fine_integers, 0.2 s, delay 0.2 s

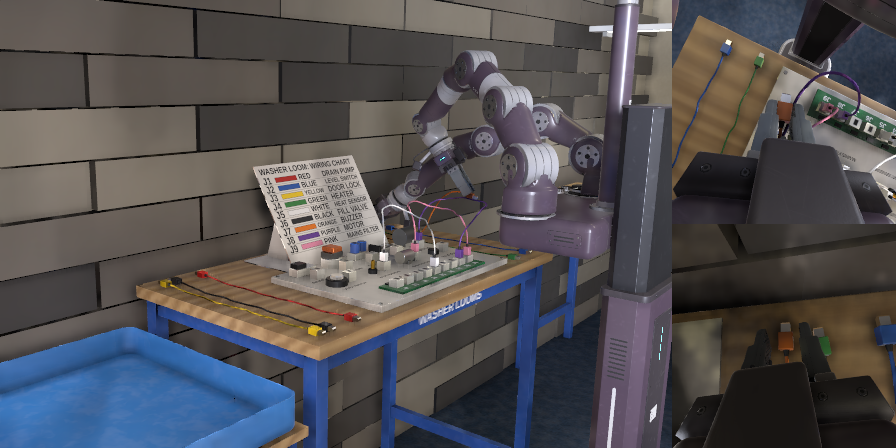R 738 -113 15, 73 6 -68, 8 -100 0, 35. L 354 -55 181, -55 -15 -82, -26 97 0, 17. Base. Camera -636 1673 479, 63 -75 -20, -76 -65 1
73772,-11298,1489,-28507,-1148,-12387,3500,35408,-5540,18083,3345,-25179,1019,1715,0,0,0

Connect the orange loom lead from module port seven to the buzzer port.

73792,-11235,588,-28483,-1183,-12417,3500,35454,-5447,18060,3342,-25183,999,31,3,-20,0
